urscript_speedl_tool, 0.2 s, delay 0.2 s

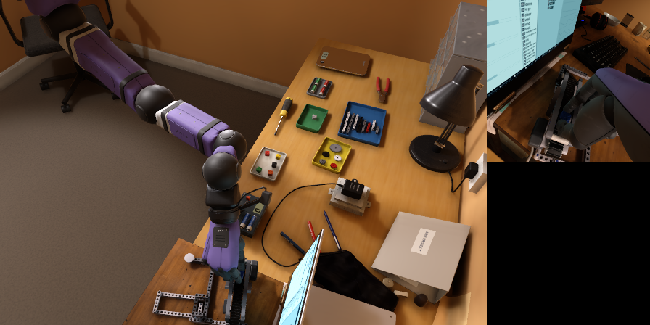R 1 764 350, 25 97 -6, -24 0 -97, 0, tips 15 35 121, 16 62 122, 7 33 79, -8 29 72, -16 30 63. Base. Camera 1584, 1 75 66, 100 -1 0

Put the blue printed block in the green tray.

speedl(in_tool([0.022, -0.015, -0.090, -0.02, 0.18, -0.14]), a=5)
rq_move(255)
set_thumb([0.000, 0.000, 0.000])
set_index([0.000, 0.000, 0.000])
set_middle([0.000, 0.000, 0.000])
set_ring([0.000, 0.000, 0.000])
set_little([0.000, 0.000, 0.000])
set_base([0.000, 0.000, 0.00])
